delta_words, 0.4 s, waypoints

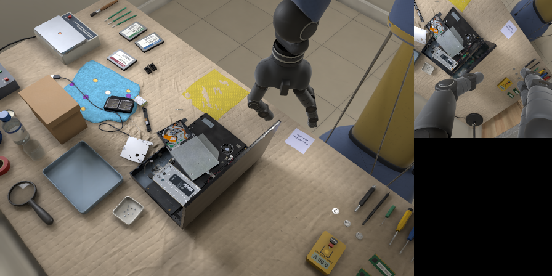R 152 662 505, 0 100 -1, 100 0 -5, 78, tips 0 -10 175, 15 90 178, -15 90 178. Camera 1009, 0 83 55, 100 0 0

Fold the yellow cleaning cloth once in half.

R left 54 down 81 away 137 tipnear 2 ccw 18 tipleft 6 open 1t500500501i500500500m500500500
